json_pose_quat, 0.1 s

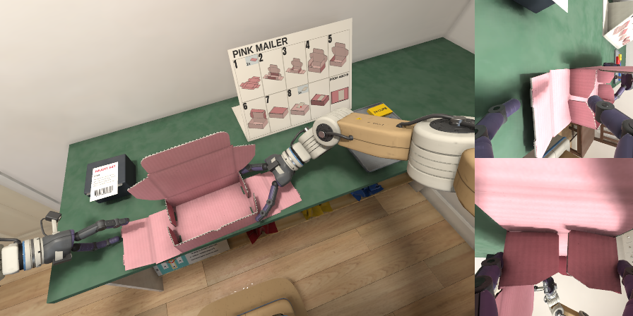R 437 -115 41, -5 84 -54, -100 -7 -1, 126, tips 0 -66 148, 0 82 141. L 439 238 60, 20 -76 -62, 3 -62 78, 84, tips 0 50 146, 0 -50 146. Base. Camera 179 -48 610, 55 -12 -83, -31 -95 -7
{"right": {"position": [0.437, -0.115, 0.041], "rotation": [0.329, -0.644, 0.598, 0.345], "gripper": 0.126, "thumb": [0.000, -0.066, 0.148], "index": [0.000, 0.082, 0.141]}, "left": {"position": [0.439, 0.238, 0.060], "rotation": [0.430, 0.897, 0.057, 0.087], "gripper": 0.084, "thumb": [0.000, 0.050, 0.146], "index": [0.000, -0.050, 0.146]}, "base": [0.000, 0.000, 0.000]}

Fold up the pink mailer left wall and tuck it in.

{"right": {"position": [0.434, -0.114, 0.037], "rotation": [0.325, -0.644, 0.598, 0.348], "gripper": 0.117, "thumb": [0.000, -0.035, 0.152], "index": [0.000, 0.045, 0.150]}, "left": {"position": [0.440, 0.219, 0.054], "rotation": [0.455, 0.884, 0.061, 0.088], "gripper": 0.083, "index": [0.000, -0.049, 0.147]}}
